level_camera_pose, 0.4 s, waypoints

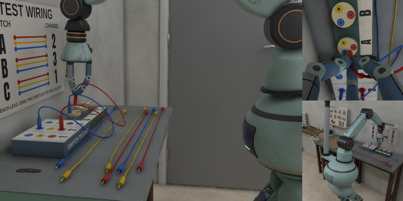R -235 179 964, -5 100 1, 73 4 -69, 0, tips 0 -11 147, 6 3 148, -5 2 148. Base. Camera 308, 0 22 98, 100 0 0
R441545491495600501573504431000t500500500i500500500m500500500 B500500500

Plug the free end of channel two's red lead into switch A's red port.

R443547490t500508496i489494493m510495495
